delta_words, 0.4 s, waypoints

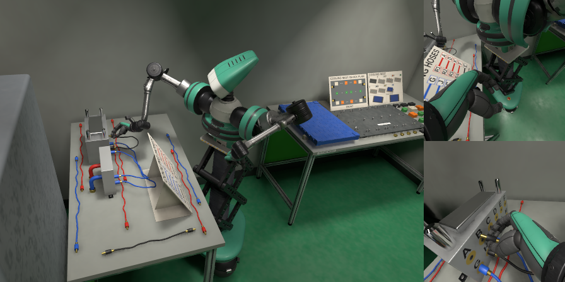R -519 1104 1624, -70 65 -29, -45 -8 89, 13, tips 14 31 124, 23 58 126, 6 60 125, -10 43 56, -22 42 51. L 213 950 1207, 38 92 13, 50 -9 -86, 29, tips 15 -25 124, 24 -69 125, 7 -68 125, -10 -40 66, -21 -39 60. Base. Camera 2093, 4 56 83, 100 -8 0

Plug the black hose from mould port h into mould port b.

R left 1 near 1 tipaway 0 close 13t503520493i499490496m500492497r500500500l500500500 L left 1 open 1t500500500i500500500m500499500r500500500l500499499 B500500500
